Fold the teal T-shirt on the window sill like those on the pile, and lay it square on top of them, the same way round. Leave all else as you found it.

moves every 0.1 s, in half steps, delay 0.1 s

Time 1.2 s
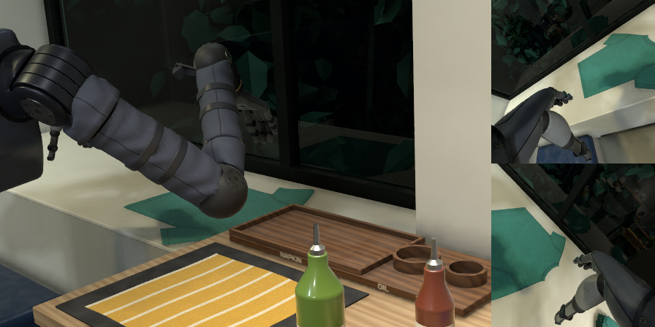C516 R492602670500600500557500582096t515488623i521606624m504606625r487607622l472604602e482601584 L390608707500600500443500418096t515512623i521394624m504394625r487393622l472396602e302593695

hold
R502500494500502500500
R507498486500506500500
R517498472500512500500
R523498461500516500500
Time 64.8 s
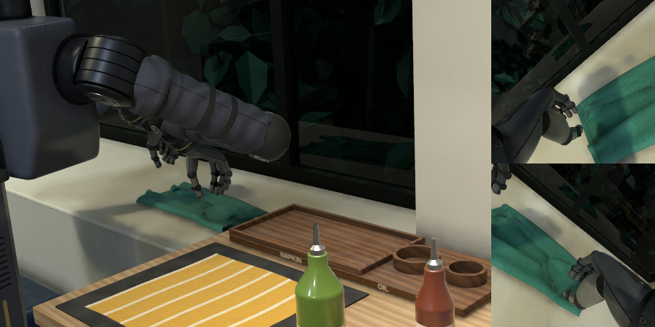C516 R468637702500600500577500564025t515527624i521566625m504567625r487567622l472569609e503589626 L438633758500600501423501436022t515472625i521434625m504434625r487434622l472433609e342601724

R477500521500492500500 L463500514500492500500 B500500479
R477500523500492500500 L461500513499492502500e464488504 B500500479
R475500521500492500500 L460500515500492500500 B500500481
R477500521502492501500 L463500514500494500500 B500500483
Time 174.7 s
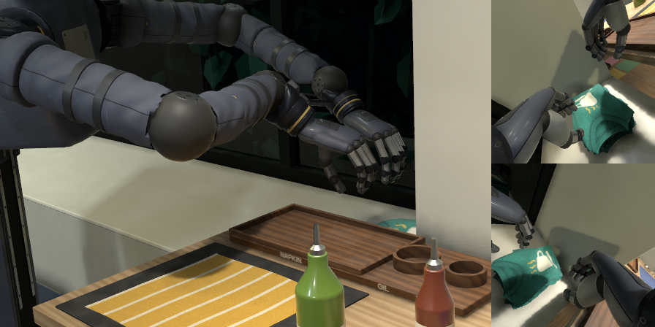C516 R539603590518598503595483474024t515527624i521567625m504566625r487567622l472569609e474556520 L556613628511597479440523577036t515479624i521427625m504428625r488428622l472425609e488544713

L512490507
hold
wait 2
Lt504498500i500496500m500499500
Lt529484498i501478499m500488502r500495501l500499500
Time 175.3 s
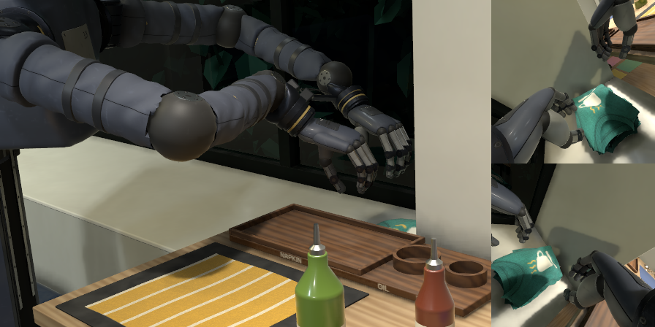C516 R539603590518598503595483474024t515527624i521567625m504566625r487567622l472569609e474556520 L558611629511597478441524577036t515479624i521427625m504428625r488428622l472425609e488545713

Lt548463485i503455491m500468503r498475501l497491499
Lt548445468i504445481m500435488r497454495l494479496
Lt521437456i504456478m501435477r496441481l490464486
Lt492449462m501454475r497454476l491465482
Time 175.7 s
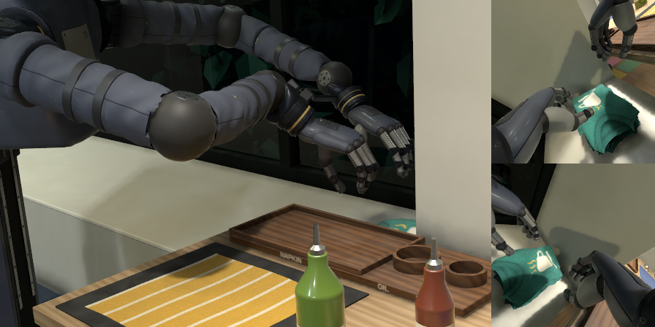C516 R539603590518598503595483474024t515527624i521567625m504566625r487567622l472569609e474556520 L558611629511597478441524577041t554457619i523395622m504406629r487413624l471420609e488545713

Lt484470477i501490491
Lt491491493i501494493m500493493r499489490l498490491
Lt495497499i501495494
L499504497498498499500t497498500l500497497
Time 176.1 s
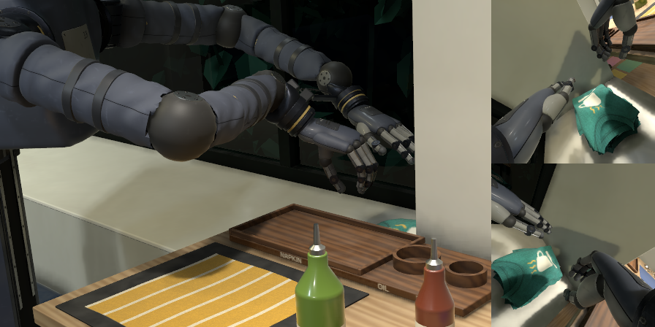C516 R539603590518598503595483474024t515527624i521567625m504566625r487567622l472569609e474556520 L558611629511597478441524577029t558398574i526360601m505348603r483357599l461381590e488545713

L499514491496498499500t497498500i500498498l500498498
L499526480495498496500t499500501l499496494
L500536472492496493500t499500500
L499540468491494490500t501500499
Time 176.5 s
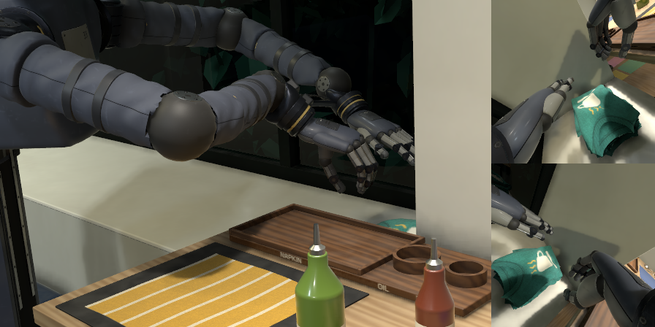C516 R539603590518598503595483474024t515527624i521567625m504566625r487567622l472569609e474556520 L558614627513596476440526576030t556396575i527356597m505346602r483355598l461380589e488547712

L497542467491494490500t500500499
L497540467491496490500
L498540470491496490500
L501538475493494491500
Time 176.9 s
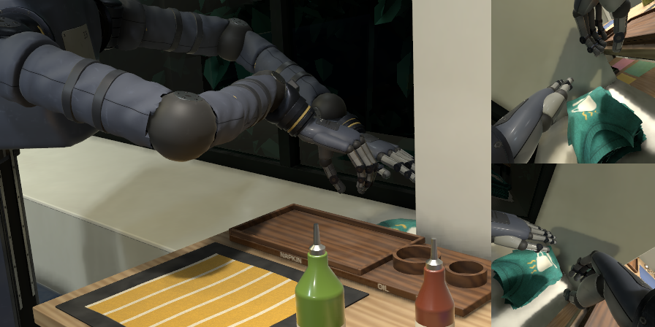C516 R539603590518598503595483474024t515527624i521567625m504566625r487567622l472569609e474556520 L558622621519594471439534572030t555396574i527356597m505346602r483355598l461380588e489554708

L500536477492496493500
L499534478494496493500
L501532481495496492500
L499534485496496492500
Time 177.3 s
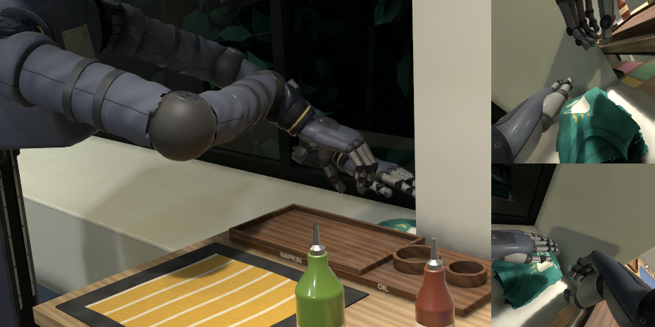C516 R539603590518598503595483474024t515527624i521567625m504566625r487567622l472569609e474556520 L558630614526590466439543567030t555396574i527356597m505346602r483355598l461380588e484569704

L499532485496496494500
L499530485496498494500
L501528485496498494500
L501526485496498494500
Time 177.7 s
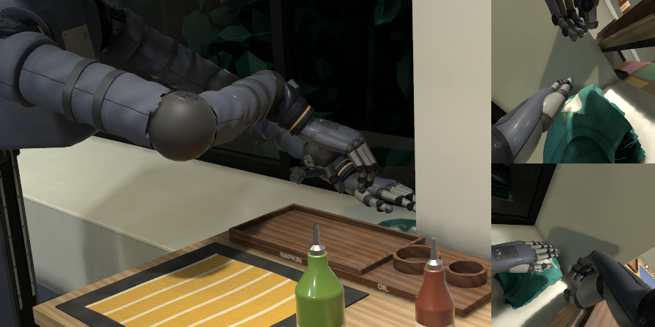C516 R539603590518598503595483474024t515527624i521567625m504566625r487567622l472569609e474556520 L558637611531588464440547564030t555396574i527356597m505346602r483355598l461379588e480579700

L500526487496498494500
L500524489498498495500
L501522492497498497500
L501518492497498497500
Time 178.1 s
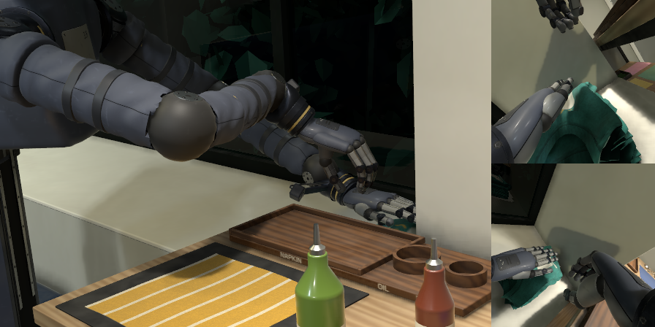C516 R539603590518598503595483474024t515527624i521567625m504566625r487567622l472569609e474556520 L559643608535586462441551562030t555396574i527356597m505346602r483355598l461379588e478585695

L499514496
L499508497
hold
hold
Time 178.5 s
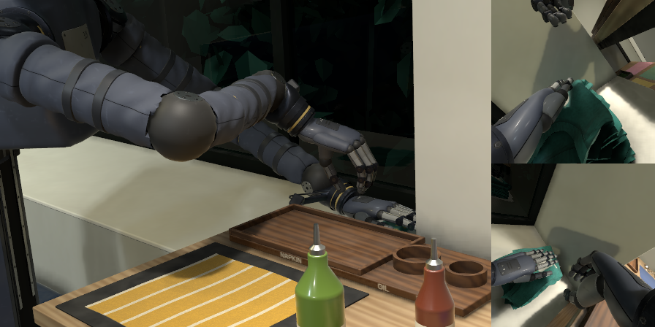C516 R539603590518598503595483474024t515527624i521567625m504566625r487567622l472569609e474556520 L559646607536585461441553561030t555396574i527356597m505346602r483355598l461379588e477587693

L500500500
hold
L500504500
L500512500
L500518500
L500518500
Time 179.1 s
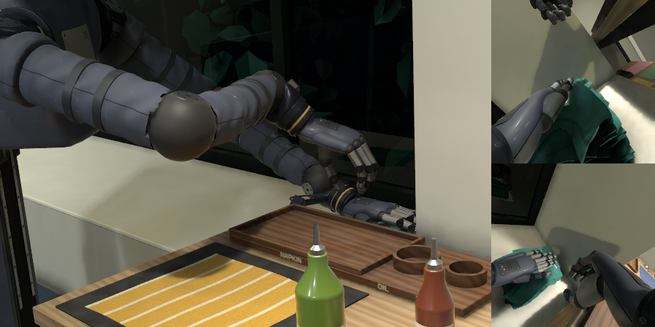C516 R539603590518598503595483474024t515527624i521567625m504566625r487567622l472569609e474556520 L559647607536585461441553561030t555396574i527356597m505346602r483355598l461379588e477587692

L498518499
L498520499
L500518500
L502510501
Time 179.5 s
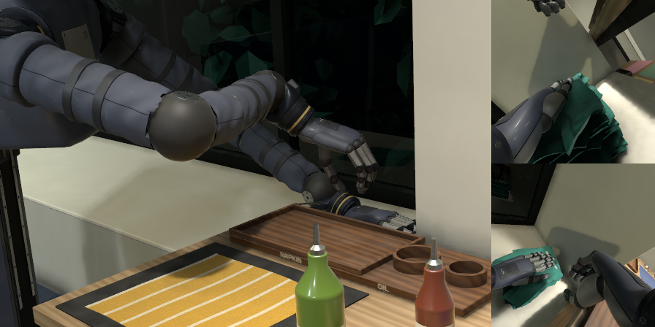C516 R539603590518598503595483474024t515527624i521567625m504566625r487567622l472569609e474556520 L559651607536585461441553561030t555396574i527356597m505346602r483355598l461379588e477588690

L500506500
L500504500
L500504500
L500504500l500501500
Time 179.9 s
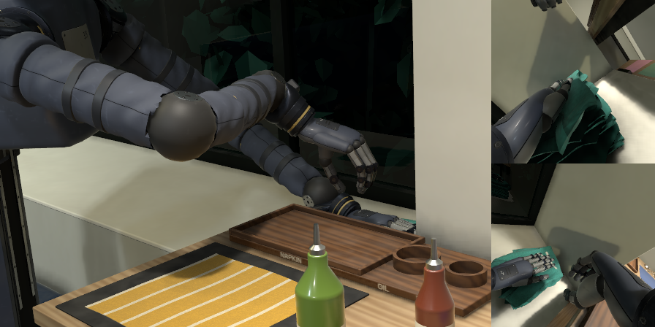C516 R539603590518598503595483474024t515527624i521567625m504566625r487567622l472569609e474556520 L559653607536585461441553561030t555396574i527356597m505346602r483355598l461379587e478588689

L498506499t501499500
L498506499
L500508500l499496494
L500508500l499495493
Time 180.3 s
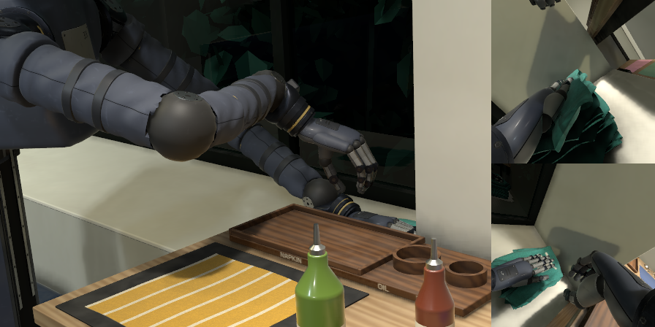C516 R539603590518598503595483474024t515527624i521567625m504566625r487567622l472569609e474556520 L559654607536585461441553561030t556396574i527356597m505346602r483355598l461381590e478588688

L500510500l499495493
Ll499496494
Ll500499496
Ll500499496
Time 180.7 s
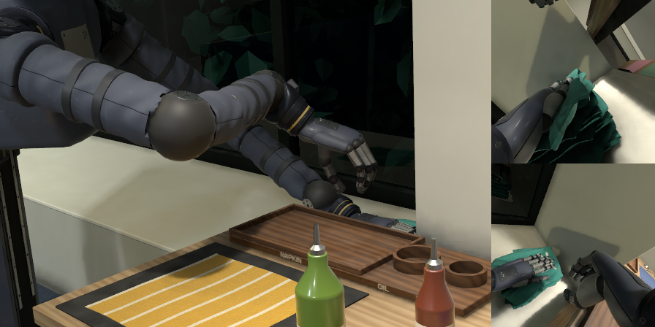C516 R539603590518598503595483474024t515527624i521567625m504566625r487567622l472569609e474556520 L559654607536584461441554561029t556396574i527356597m505346602r483355598l460377586e478588688

L501508503l500499496
L501510503t500501501l500500501
hold
Lt499501501l500500501
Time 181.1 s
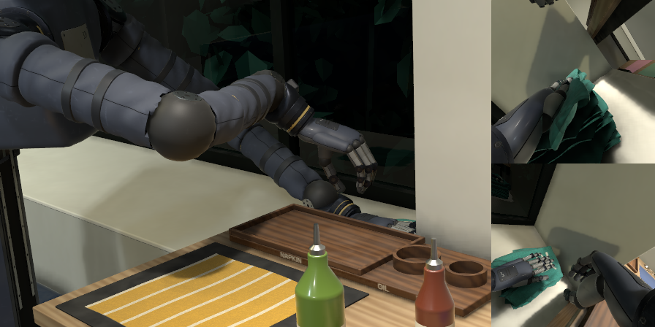C516 R539603590518598503595483474024t515527624i521567625m504566625r487567622l472569609e474556520 L559655607536584461441553561029t556396574i527356597m505346602r483355598l460376582e478588688

Ll500501502
Lt500501501
Lt501501501r500500499
Lr500500499
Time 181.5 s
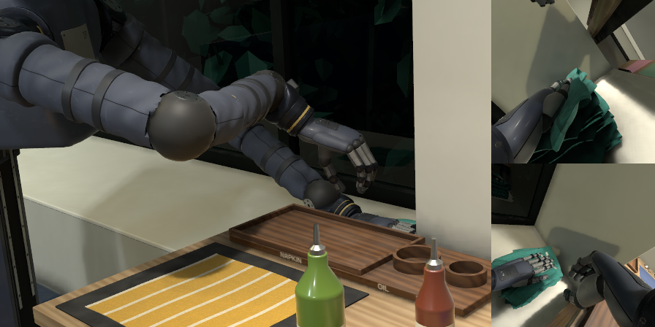C516 R539603590518598503595483474024t515527624i521567625m504566625r487567622l472569609e474556520 L559654607536585461441553561029t554396574i527356597m505346602r483355598l460376585e479587688

hold
Lr500500499
Lt502501501r500500498
Lr500500497
Lt501501501r499495491
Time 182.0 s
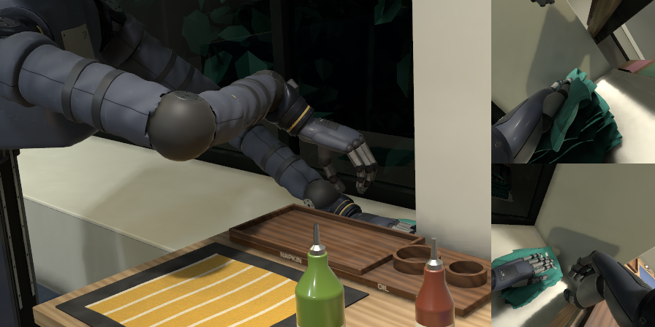C516 R539603590518598503595483474024t515527624i521567625m504566625r487567622l472569609e474556520 L559654607536585461441553561030t554396574i527356597m505346602r483358601l460377585e479587688

Lt499501501l500501500
Lt499500501r499497497
Lt499500501l500500499
Lt498499501r500500502
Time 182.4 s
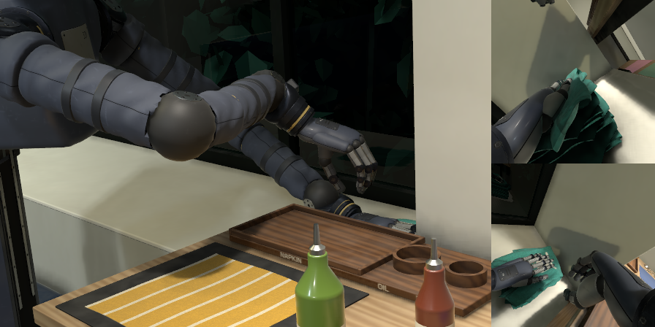C516 R539603590518598503595483474024t515527624i521567625m504566625r487567622l472569609e474556520 L559654607536585461441553561030t554396574i527356597m505346602r482354594l460378586e479587688

Lr500501502
hold
Lt498500500l500500501
Lt498500500
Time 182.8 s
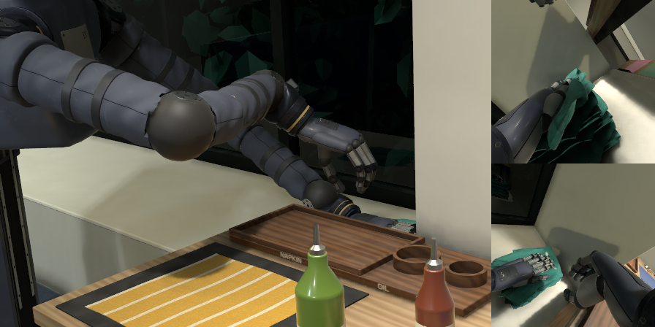C516 R539603590518598503595483474024t515527624i521567625m504566625r487567622l472569609e474556520 L559655607536585461441553561029t553395575i527356597m505346602r482354596l460377584e478588687

hold
Lt501501500
L500500500500500500500t502501500
hold
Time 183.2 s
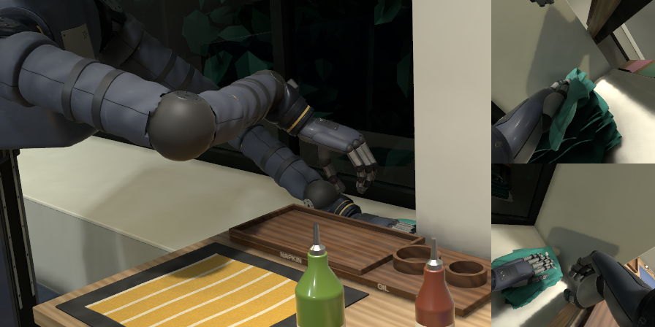C516 R539603590518598503595483474024t515527624i521567625m504566625r487567622l472569609e474556520 L559655607536585461441553561028t551395574i527356597m505346602r482355597l460377585e478587688

L500500500503500499500t500500501
L499490502503498497500t498499500
L499476502t499500500
L500468500501500498500
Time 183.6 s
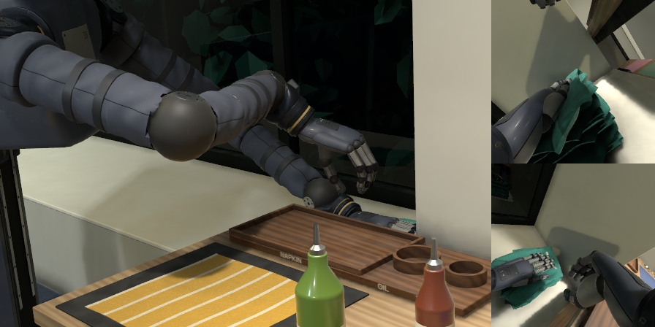C516 R539603590518598503595483474024t515527624i521567625m504566625r487567622l472569609e474556520 L559654607536585461441553561029t552395574i527356597m505346602r482355597l460377585e477588689

L501464498501500498500t503501500
L500462500503500499500
L497460503
L496456511503502503500t503500500
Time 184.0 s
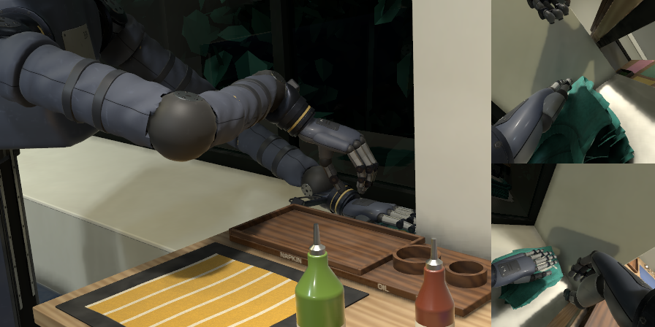C516 R539603590518598503595483474024t515527624i521567625m504566625r487567622l472569609e474556520 L559646607537585463441553561029t553396574i527356597m505346602r482355597l460377585e476588692

L496454522504502506500
L493450530506504507500
L490452534510506508500
L490452539509506510500
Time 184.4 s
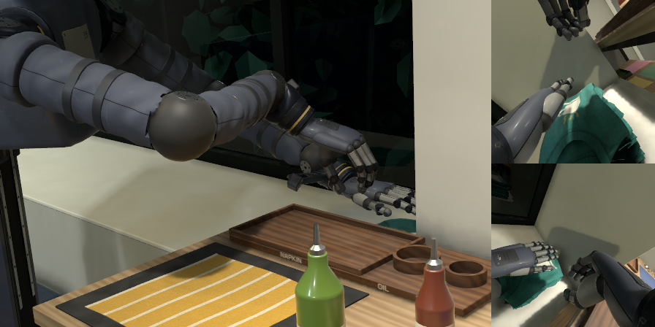C516 R539603590518598503595483474024t515527624i521567625m504566625r487567622l472569609e474556520 L558636611534587465441549564029t556396574i527356597m505346602r482355597l460377585e476583700

L492452540509504510500
L494454538510504508500
L494456534510506508500
L496458535509506510500
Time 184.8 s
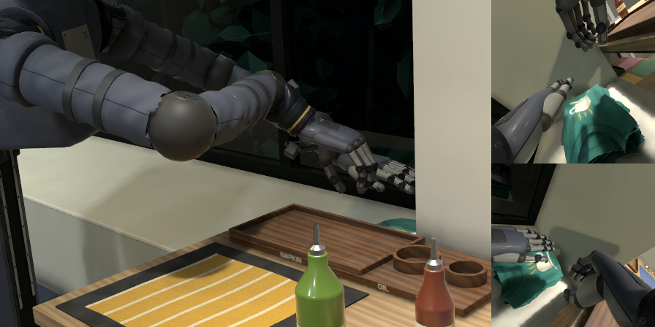C516 R539603590518598503595483474024t515527624i521567625m504566625r487567622l472569609e474556520 L556627619528591470440541569029t556396574i527356597m505346602r482355597l460377585e480570710

L496458535509504510500
L498458535508504507500
L500460536510504508500
L499468532508504507500
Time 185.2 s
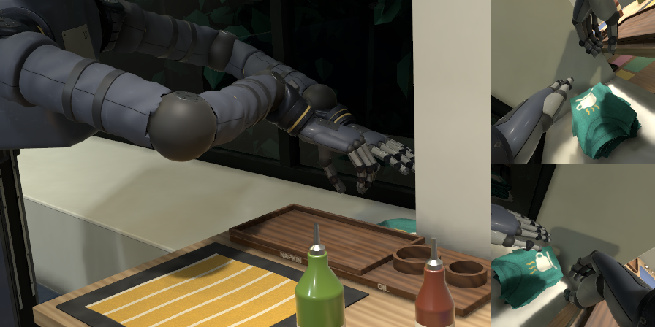C516 R539603590518598503595483474024t515527624i521567625m504566625r487567622l472569609e474556520 L555617628521595476440532574029t556396574i527356597m505346602r482355597l460377585e482557716

L498476523507502505500
L500488513
hold
hold
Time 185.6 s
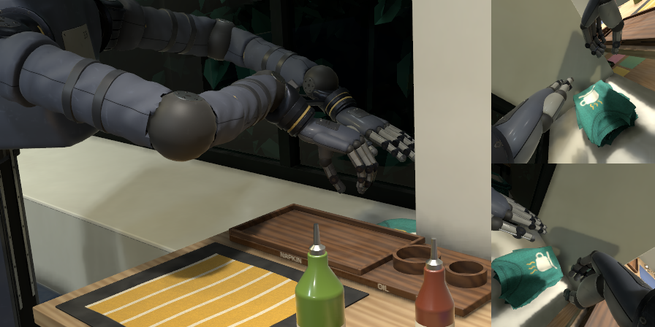C516 R539603590518598503595483474024t515527624i521567625m504566625r487567622l472569609e474556520 L554612633517597480441526576029t556396574i527356597m505346602r482355597l460377585e481552719

hold
R497496503t500498500i500501500m500502500r500502500l500502500 L493498506
R492492505498498499500t500490500i500510500m500510500r500510500l500510500 L485496512499498502500
R488486510t500482500i500518500m500515500r500518500l500518500 L476492519499496502500
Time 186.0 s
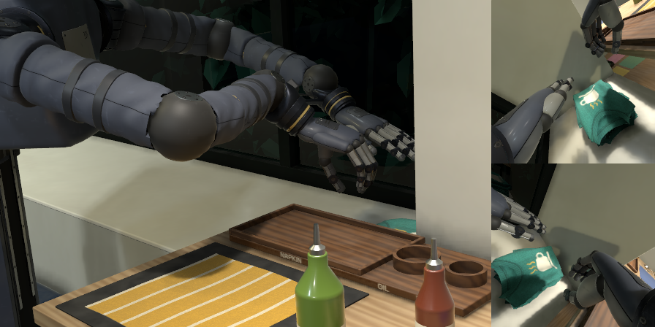C516 R539603590518598503595483475026t515526624i521567625m504567625r487568622l472570609e474556520 L554612634517597481440526576029t556396574i527356597m505346602r482355597l460377585e481552719

R484484513498496499500t500476500i500524500m500520500r501518501l499522498 L470490525500494500500
R481482517t500473499i500526500m500524500r500521500l500522495 L466490528500494500500
R479482518499496497500t501479499i500522499m500523500r500520500l500518493 L466490528500494500500
R479482518499494497500t500485498m500518499r500515499 L466490528500492500500
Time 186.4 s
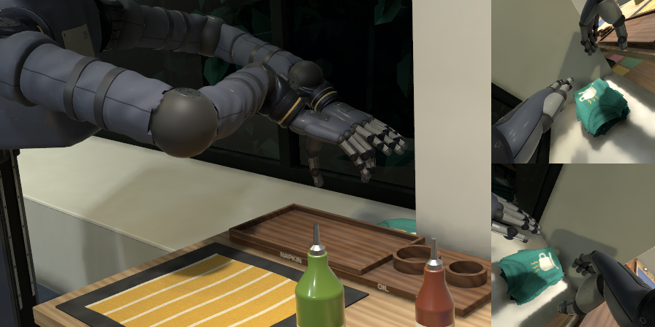C516 R535599593519598502596482477081t515498625i521597626m504593626r488592623l472597606e474555521 L547610639517597481437526573029t556396574i527356597m505346602r482355597l460377585e476551725

R479484518498494499500r500510499 L466492530501492503500
R478486520498496499500r500506499 L466492530501494503500
R476488519498496499500t500499500 L466490528500494500500
R475490521498494499500 L464490527500494500500
